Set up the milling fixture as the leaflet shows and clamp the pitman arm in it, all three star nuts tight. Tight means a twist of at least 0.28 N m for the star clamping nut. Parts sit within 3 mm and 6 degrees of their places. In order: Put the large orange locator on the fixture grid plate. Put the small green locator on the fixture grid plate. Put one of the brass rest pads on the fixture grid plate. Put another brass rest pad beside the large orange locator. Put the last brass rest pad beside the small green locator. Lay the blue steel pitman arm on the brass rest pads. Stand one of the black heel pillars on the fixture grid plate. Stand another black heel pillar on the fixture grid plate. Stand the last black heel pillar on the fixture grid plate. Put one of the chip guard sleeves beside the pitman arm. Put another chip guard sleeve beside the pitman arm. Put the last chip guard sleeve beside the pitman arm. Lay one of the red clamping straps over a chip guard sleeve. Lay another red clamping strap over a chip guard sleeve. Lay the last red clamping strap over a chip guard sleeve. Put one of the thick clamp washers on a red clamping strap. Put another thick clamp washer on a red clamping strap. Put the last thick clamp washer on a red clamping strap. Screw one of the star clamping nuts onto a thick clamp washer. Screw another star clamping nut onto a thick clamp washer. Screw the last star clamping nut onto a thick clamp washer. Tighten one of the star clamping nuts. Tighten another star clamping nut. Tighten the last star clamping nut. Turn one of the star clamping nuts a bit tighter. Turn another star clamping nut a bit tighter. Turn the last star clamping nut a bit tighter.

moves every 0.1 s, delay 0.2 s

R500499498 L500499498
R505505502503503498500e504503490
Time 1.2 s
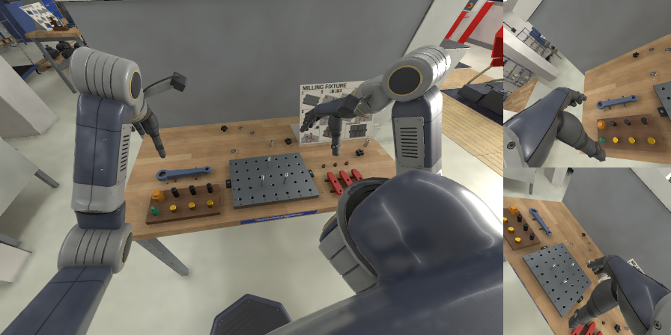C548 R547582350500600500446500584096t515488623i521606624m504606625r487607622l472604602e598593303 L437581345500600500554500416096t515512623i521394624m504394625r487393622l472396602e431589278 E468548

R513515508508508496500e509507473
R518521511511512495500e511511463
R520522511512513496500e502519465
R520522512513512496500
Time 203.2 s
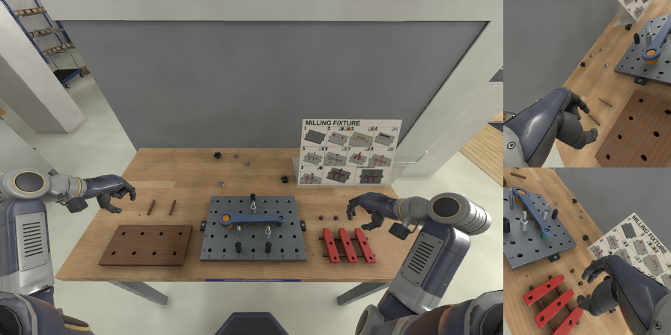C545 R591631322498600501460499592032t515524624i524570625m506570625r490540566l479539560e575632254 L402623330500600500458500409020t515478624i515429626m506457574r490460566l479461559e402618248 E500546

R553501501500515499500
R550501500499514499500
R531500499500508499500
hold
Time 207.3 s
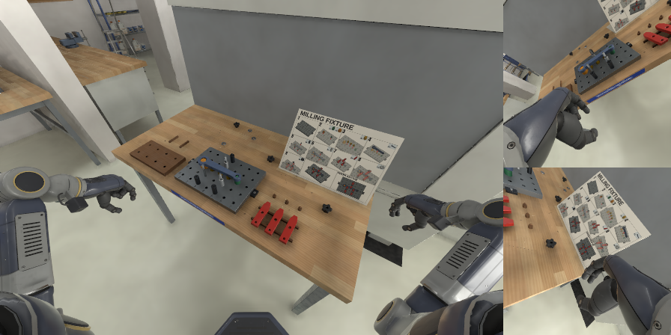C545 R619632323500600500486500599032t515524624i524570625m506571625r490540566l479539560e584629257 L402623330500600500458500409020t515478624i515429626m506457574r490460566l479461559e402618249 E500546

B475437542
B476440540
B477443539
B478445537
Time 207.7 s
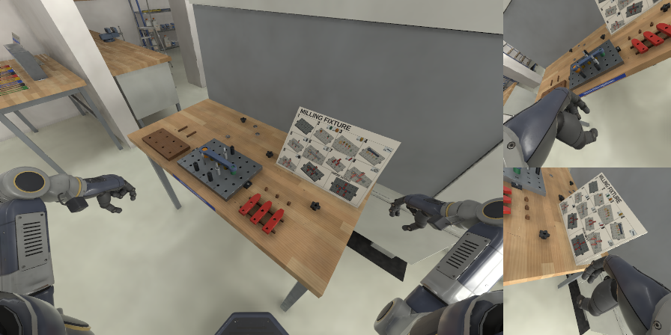C545 R618632323499600500486500599032t515524624i524570625m506571625r490540566l479539560e583629257 L401623330500600500458500409020t515478624i515429626m506457574r490460566l479461559e401618249 E500546

R499499499 B479448535
B480451532
B481455530
B483459527
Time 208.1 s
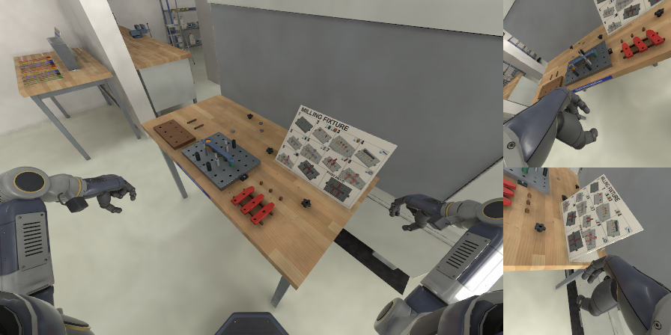C545 R618632323500600500486500599032t515524624i524570625m506571625r490540566l479539560e583629257 L401623330500600500458500409020t515478624i515429626m506457574r490460566l479461559e401618249 E500546

B485464524
B487468521
B488472519
B490477516
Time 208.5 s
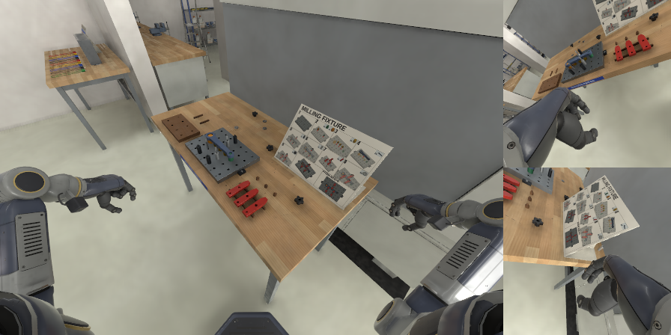C545 R618632323499600500486499599032t515524624i524570625m506571625r490540566l479539560e583629257 L401623330500600500458500409020t515478624i515429626m506457574r490460566l479461559e401618249 E500546

B492482512
B494487509
B496492506
B499496503
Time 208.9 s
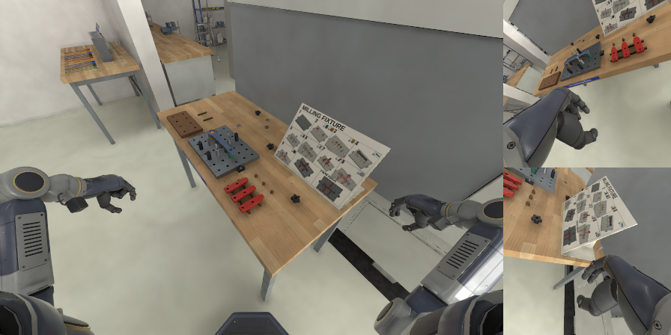C545 R618632323499600500486499599032t515524624i524570625m506570625r490540566l479539560e583629257 L401623330500600500458500409020t515478624i515429626m506457574r490460566l479461559e401618249 E500546

B500493504
B501482512
B502467521
B503455528
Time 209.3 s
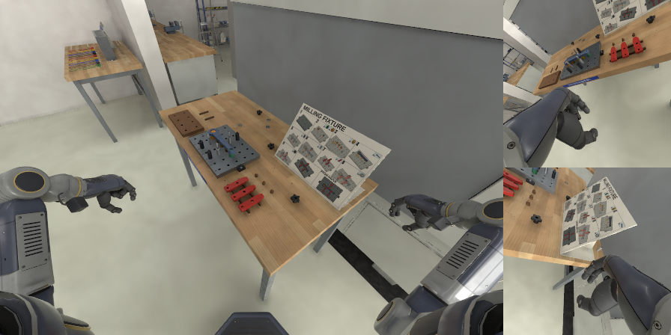C545 R619631323500600500486500599032t515524624i524570625m506571625r490540566l479539560e586629256 L402624330501600500458500409020t515478624i515429626m506457574r490460566l479461559e404617248 E500546

B503447533
B504443537
B504443537
B504447535
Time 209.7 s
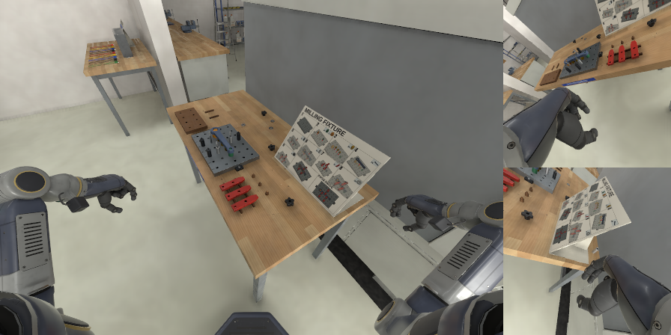C545 R619632323499600501487499599032t515524624i524570625m506570625r490540566l479539560e583629257 L402623330500600500458500409020t515478624i515429626m506457574r490460566l479461559e401618249 E500546

B503454530
B502464524
B501476515
B501490506
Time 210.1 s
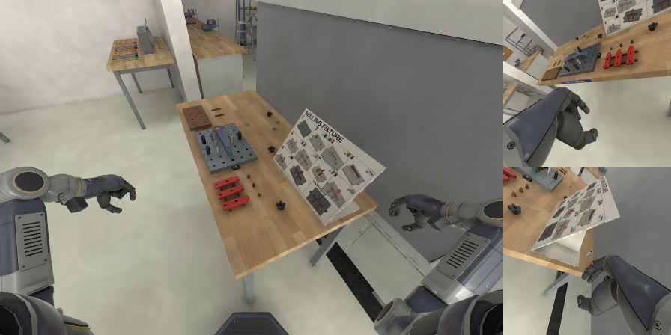C545 R618632323499600500486500599032t515524624i524570625m506571625r490540566l479539560e582629256 L401623330500600500458500409020t515478624i515429626m506457574r490460566l479461559e400618248 E500546

hold
hold
hold
hold
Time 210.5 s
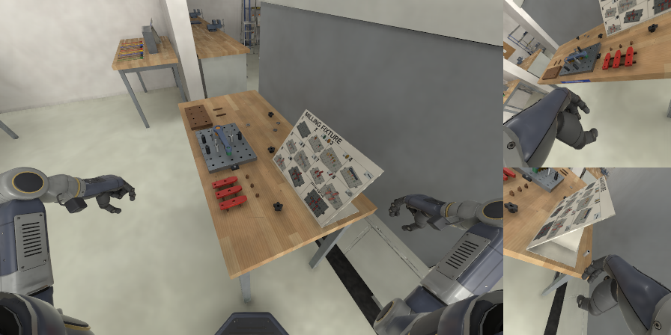C545 R618632323500600500486500599032t515524624i524570625m506571625r490540566l479539560e584629256 L401623330501600500458500409020t515478624i515429626m506457574r490460566l479461559e402618248 E500546

hold
hold
hold
hold
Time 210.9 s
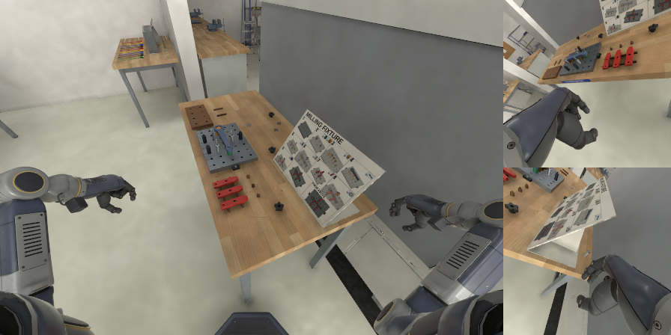C545 R618632323499600500486500599032t515524624i524570625m506571625r490540566l479539560e583629257 L401623330500600500458500409020t515478624i515429626m506457574r490460566l479461559e401618248 E500546

R502510511501495499500
R506521522501490498500
R508522527501486497500
R507519528502484496500
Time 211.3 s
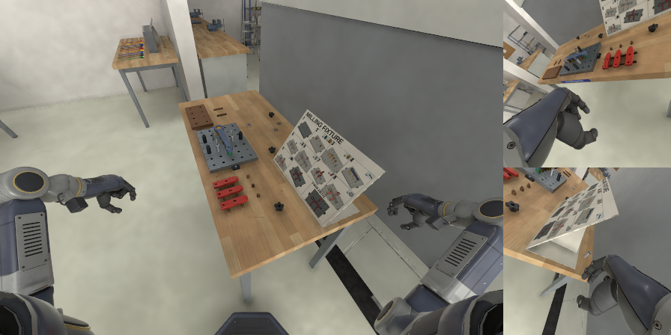C545 R620636328501600501479499598032t515524624i524570625m506570625r490540566l479539560e585628258 L402623330500600500458500409020t515478624i515429626m506457574r490460566l479461559e402618248 E500546

R505517529503483496500
R503516530503483496500
R500514532503484496500
R497512533503484496500
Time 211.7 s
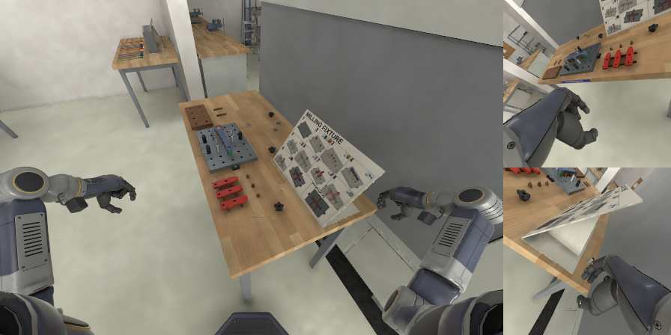C545 R622645341505600505455498589032t515524624i524570625m506570625r490540566l479539560e590624264 L402623330500600500458500409020t515478624i515429626m506457574r490460566l479461559e402618248 E500546

R496509533502484495500
R494507533502483495500
R492504533503484496500
R490500532503486497500
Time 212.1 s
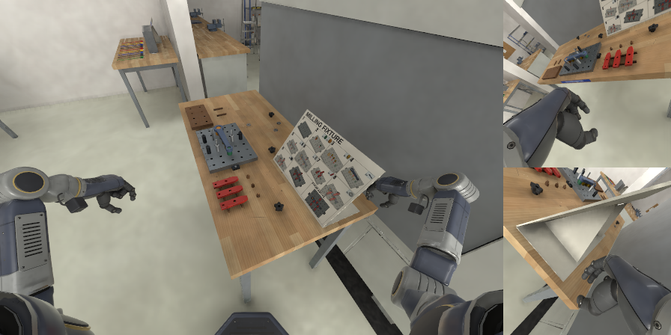C545 R620649356510599509434500575032t515524624i524570625m506570625r490540566l479539560e595617273 L402623330500600500458500409020t515478624i515429626m506457574r490460566l479461559e402618248 E500546

R488499532502492498500
R487501532501497499500
R489505526
R493507519
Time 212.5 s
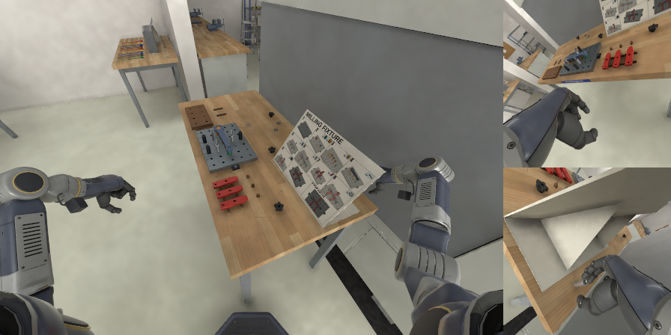C545 R615650371511599513424500566032t515524624i524570625m506570625r490540566l479539560e596609284 L402623330500600500458500409020t515478624i515429626m506457574r490460566l479461559e402618248 E500546

R497505509
hold
R500499499
hold
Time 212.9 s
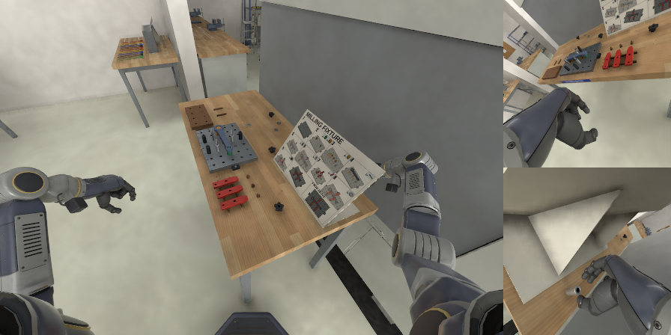C545 R613652376511598513424500565032t515524624i524570625m506570625r490540566l479539560e595606288 L402623329500600500458500409020t515478624i515429626m506457574r490460566l479461559e402618248 E500546

hold
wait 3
R501498498
hold
hold
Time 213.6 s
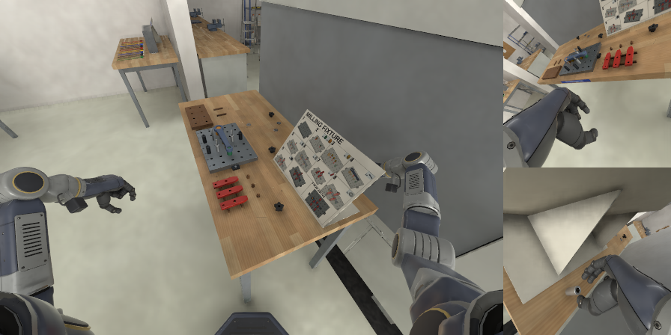C545 R613652377512598513425500566032t515524624i524570625m506570625r490540566l479539560e595606288 L402623330500600500458500409020t515478624i515429626m506457574r490460566l479461559e402618248 E500546

hold
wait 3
R500505500
R501511501500501500500
R501514501
